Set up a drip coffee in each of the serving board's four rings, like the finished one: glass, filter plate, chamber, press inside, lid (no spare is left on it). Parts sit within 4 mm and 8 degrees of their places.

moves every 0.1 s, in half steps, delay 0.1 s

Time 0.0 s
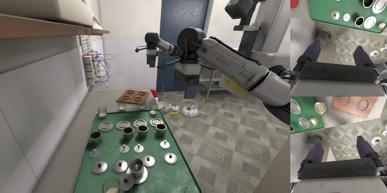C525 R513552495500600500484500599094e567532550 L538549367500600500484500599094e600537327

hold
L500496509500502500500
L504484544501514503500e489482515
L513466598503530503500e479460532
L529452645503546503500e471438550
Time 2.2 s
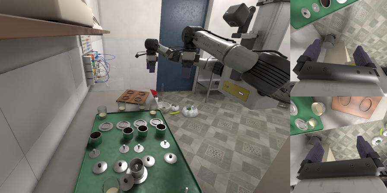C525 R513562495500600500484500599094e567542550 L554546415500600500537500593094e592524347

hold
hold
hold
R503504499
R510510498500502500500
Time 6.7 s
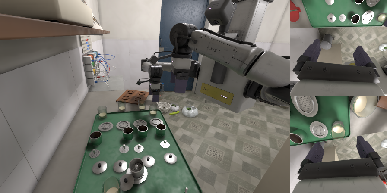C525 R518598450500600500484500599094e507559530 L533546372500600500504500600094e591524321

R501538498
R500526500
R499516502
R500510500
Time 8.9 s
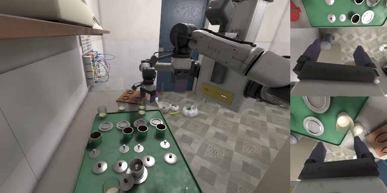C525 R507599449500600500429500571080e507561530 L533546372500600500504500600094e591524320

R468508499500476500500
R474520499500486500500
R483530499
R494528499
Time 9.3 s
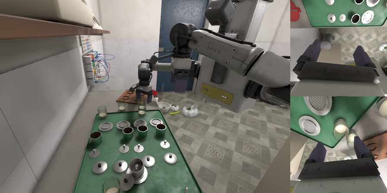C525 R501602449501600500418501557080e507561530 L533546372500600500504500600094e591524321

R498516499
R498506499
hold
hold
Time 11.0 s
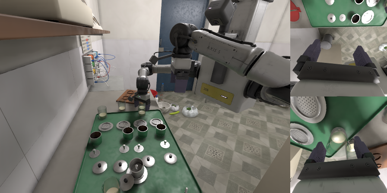C525 R498616449500600500418500557080e507568530 L533546372500600500504500600094e591524321

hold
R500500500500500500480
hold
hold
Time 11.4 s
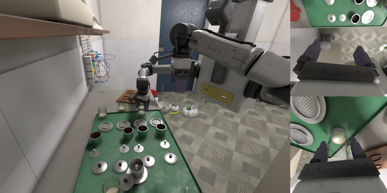C525 R498617449500600500418500557060e507568530 L533546372500600500504500600094e591524321

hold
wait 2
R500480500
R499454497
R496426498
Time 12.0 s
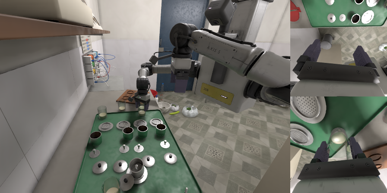C525 R498615449500600500418500557059e507567530 L533546372500600500504500600094e591524321

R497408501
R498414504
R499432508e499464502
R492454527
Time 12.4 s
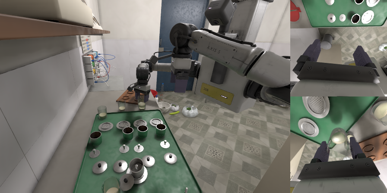C525 R498598449500600499418500557059e507561530 L533546372500600500504500600094e591524321

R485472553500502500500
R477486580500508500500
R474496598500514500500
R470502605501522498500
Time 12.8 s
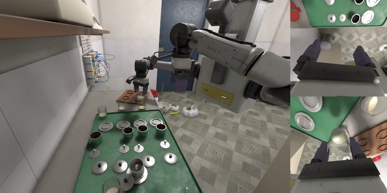C525 R495591460500600499419500559059e511557539 L533546372500600500504500600094e591524321

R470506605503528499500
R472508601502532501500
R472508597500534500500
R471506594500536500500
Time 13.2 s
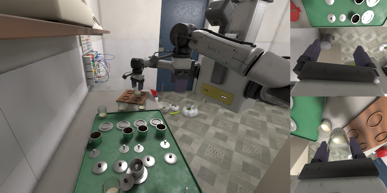C525 R488592482500600500433500574059e523557555 L533546372500600500504500600094e591524321

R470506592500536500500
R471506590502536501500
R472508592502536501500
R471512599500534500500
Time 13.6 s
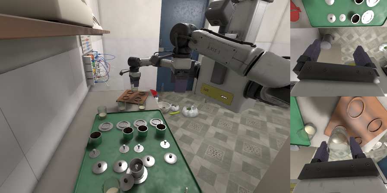C525 R482594503501600500455500589059e533556565 L533546372500600500504500600094e591524321

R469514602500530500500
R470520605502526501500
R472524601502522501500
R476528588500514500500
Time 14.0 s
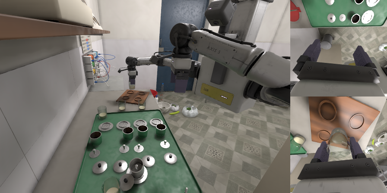C525 R475597525501600500477500597059e542555571 L533546372500600500504500600094e591524321

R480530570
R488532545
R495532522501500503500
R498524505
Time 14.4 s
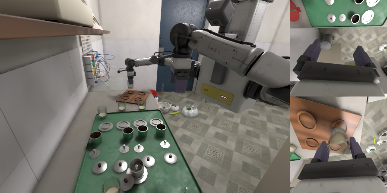C525 R470604541501600499484501599059e545555573 L533546372500600500504500600094e591524321

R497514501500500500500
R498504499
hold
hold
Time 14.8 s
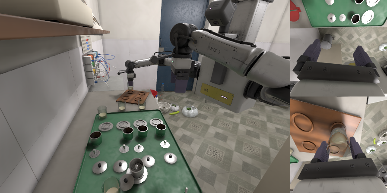C525 R470607541500600500484500599059e545555573 L533546372500600500504500600094e591524321

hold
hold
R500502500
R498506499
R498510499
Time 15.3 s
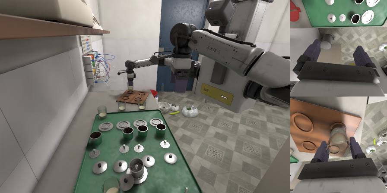C525 R470608541500600500484500599059e545555573 L533546372500600500504500600094e591524321

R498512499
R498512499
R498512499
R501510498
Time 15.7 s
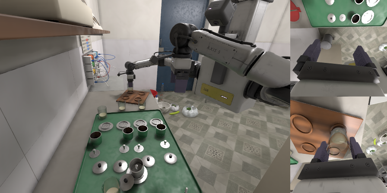C525 R470610541500600500484500599059e544556572 L533546372500600500504500600094e591524321

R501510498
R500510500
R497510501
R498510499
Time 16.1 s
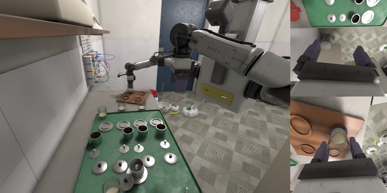C525 R470613541500600500484500599059e544556572 L533546372500600500504500600094e591524321

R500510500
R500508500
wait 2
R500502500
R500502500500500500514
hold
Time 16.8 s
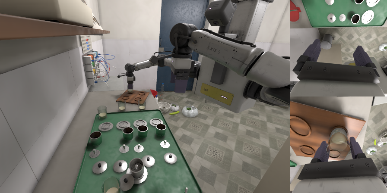C525 R469614541500600500484500599059e544556572 L533546372500600500504500600094e591524321

hold
hold
hold
hold
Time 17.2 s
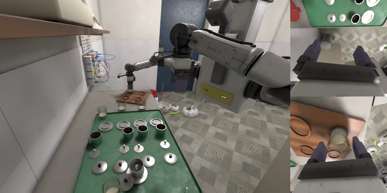C525 R469615541500600500484500599073e544556572 L533546372500600500504500600094e591524321

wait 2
R500478500
R500454500
R499442497
R502442490500500500507
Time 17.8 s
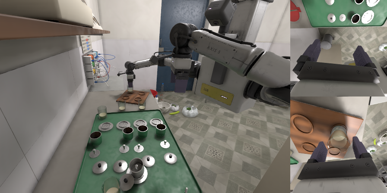C525 R470608541500600500484500599073e544556572 L533546372500600500504500600094e591524321

R510450472
R520460452
R528472427
R535482408
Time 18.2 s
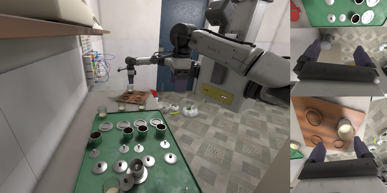C525 R473598533500600500484500599080e544555572 L533546372500600500504500600094e591524321

R537488398
R538492396
R538496396e463504475
R538502396e459500470 Le500496500
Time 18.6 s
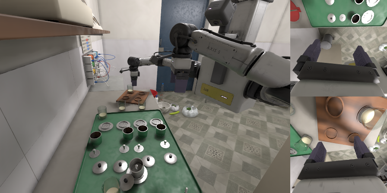C525 R481595511500600500484500599080e539556569 L533546372500600500504500600094e591524321

R538506392
R537506389
R538512392
R538516396
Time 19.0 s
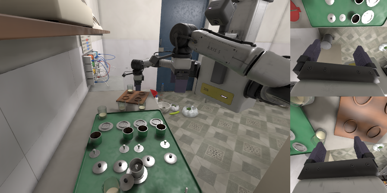C525 R489596491500600500484500599080e529557561 L533546372500600500504500600094e591524321

R535522408
R528526427e460508453
R519532454
R510532478
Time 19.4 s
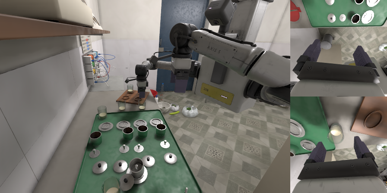C525 R497602470500600500484500599080e518559549 L533546372500600500504500600094e591524321

R504526495
R500516500
R499508502
hold
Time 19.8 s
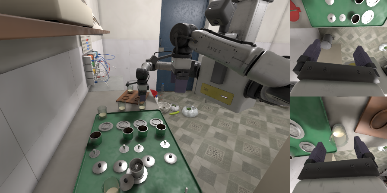C525 R498607468500600500484500599080e517561547 L533546372500600500504500600094e591524321

hold
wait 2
R502512501
R504526502
R504534500
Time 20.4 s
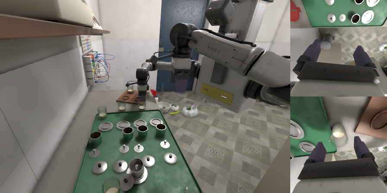C525 R498608468500600500484500599080e517562548 L533546372500600500504500600094e591524321

R502534501
R498532499
R498528499500500500486
R501520498
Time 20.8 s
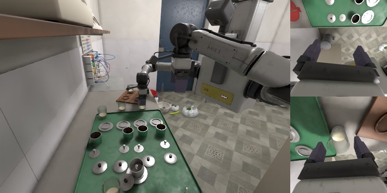C525 R498615468500600500484500599080e517564548 L533546372500600500504500600094e591524321

R500512500
hold
hold
R500500500500500500476
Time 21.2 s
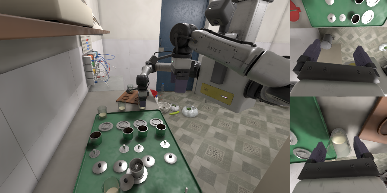C525 R498618468500600500484500599078e517565547 L533546372500600500504500600094e591524321

hold
hold
hold
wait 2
R501480507
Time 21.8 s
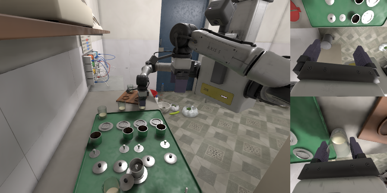C525 R498618468500600500484500599059e517565547 L533546372500600500504500600094e591524321

R502458516
R500450535
R498454554
R499458576
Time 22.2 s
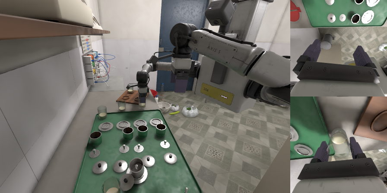C525 R498611472500600500483500599059e520562551 L533546372500600500504500600094e591524321

R498464591
R498470602
R497476608
R496484612
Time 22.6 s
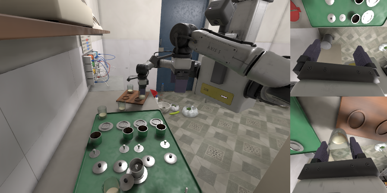C525 R497603491500600499483501599059e533558565 L533546372500600500504500600094e591524321

R497488615
R497492615
R497498613e576492536
R500510598
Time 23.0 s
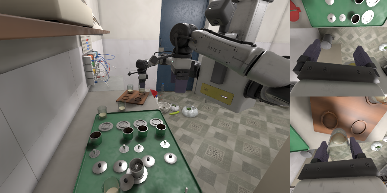C525 R496600516500600499483501599059e551553576 L533546372500600500504500600094e591524321

R500518579
R500526548
R501528522
R502522505
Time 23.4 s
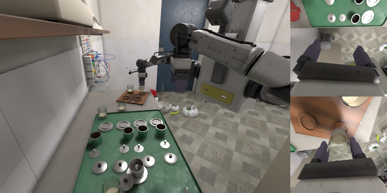C525 R496604533500600499483501599059e562552580 L533546372500600500504500600094e591524321

R502514501
R501506498
hold
hold
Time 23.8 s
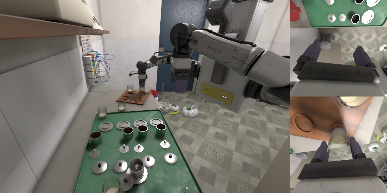C525 R496608534500600500484500599059e563552581 L533546372500600500504500600094e591524321

hold
hold
R500502500
R500506500
R500510500
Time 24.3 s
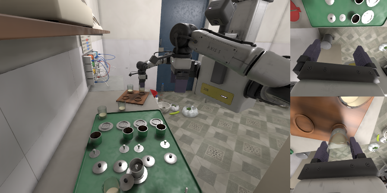C525 R496608534500600500484500599059e563552580 L533546372500600500504500600094e591524321

R499510502
R499510502
R500510500
R501512498
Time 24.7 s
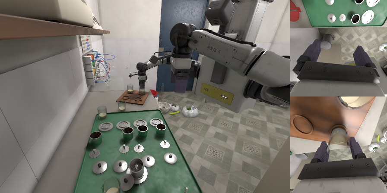C525 R496610534500600500484501599059e562552580 L533546372500600500504500600094e591524321

R501512498
R500510500
R500510500
R498512499
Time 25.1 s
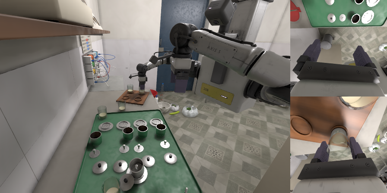C525 R496613534500600500484500599059e562552580 L533546372500600500504500600094e591524321

R500512500
R500506500
hold
hold
hold
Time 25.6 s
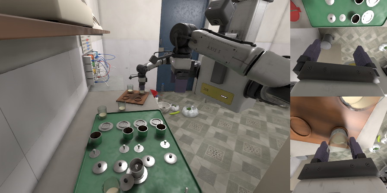C525 R496614534500600499483501599059e561552580 L533546372500600500504500600094e591524321

R500504500500500500515
R500504500500500500514
hold
hold
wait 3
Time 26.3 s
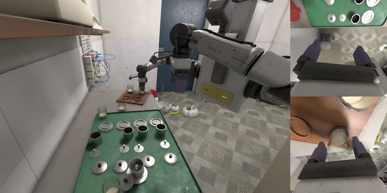C525 R496615534500600500483500599073e561552580 L533546372500600500504500600094e591524321

hold
R500476500
R500452500
R500442500
R497442497500500500507
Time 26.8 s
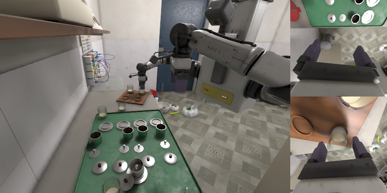C525 R496610534500600499484501599073e562551580 L533546372500600500504500600094e591524321

R486452478
R471466456
R456474436
R445478423
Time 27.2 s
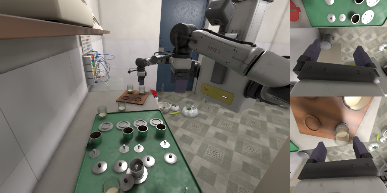C525 R493599529500600499483501599080e558552579 L533546372500600500504500600094e591524321

R440486414
R437492410
R436496408
R434496409e410510431
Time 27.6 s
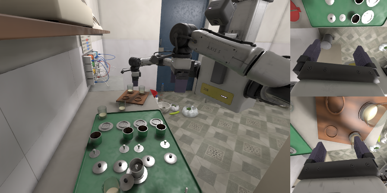C525 R481596511500600499484501599080e538556568 L533546372500600500504500600094e591524321

R433500411e417508425
R435502411e423504422
R435502410
R434500409
